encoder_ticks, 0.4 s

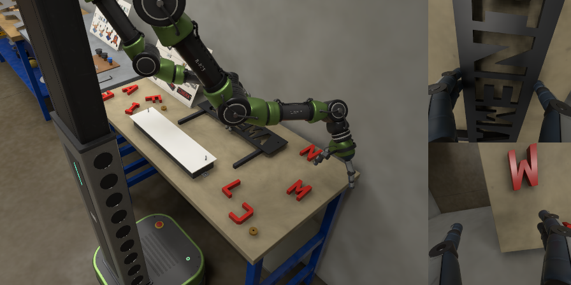R joints 30 24 62 -38 -70 -108, 532 -554 102, 0 0 -100, 7 100 0, 126, tips 0 -75 146, 12 74 147, -12 74 147. L joints -33 19 57 -30 -45 -130, 552 -45 29, 0 -1 -100, 100 1 0, 119, tips 0 68 146, 12 -68 147, -12 -68 147. Torso joints 826. Base. Camera -346 -947 961, 49 59 -64, 77 -64 0
2389,2318,2755,1618,1250,820,126,0,-75,146,12,74,147,-12,74,147,1667,2262,2694,1704,1537,570,119,0,68,146,12,-68,147,-12,-68,147,826,0,0,2048

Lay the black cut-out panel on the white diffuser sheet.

2390,2315,2759,1619,1249,818,126,0,-75,146,12,74,147,-12,74,147,1639,2187,2892,1737,1416,525,104,0,39,150,12,-45,151,-12,-45,151,826,0,0,2048
